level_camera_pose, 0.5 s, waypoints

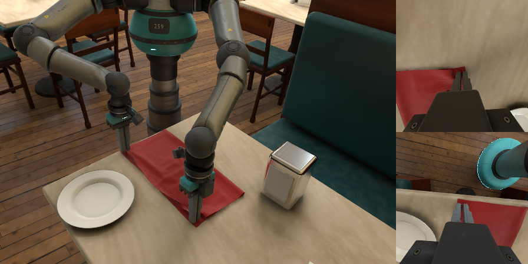R -204 654 739, -1 100 -1, 74 1 67, 6. L 22 657 483, -2 99 -12, -74 -10 -67, 3. Camera 1429, 3 62 79, 100 -5 0
R449664435499600499574501567006 L506664371498599488426490433003

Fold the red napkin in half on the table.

R446664432499600499574501567024 L503664368498598483426487434024
